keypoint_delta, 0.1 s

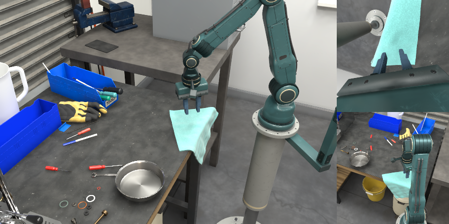R 94 707 983, 7 100 4, -97 8 -24, 34. Camera 1675, 0 59 81, 100 0 0

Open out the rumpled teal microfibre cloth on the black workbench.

R469505477484505487482496496
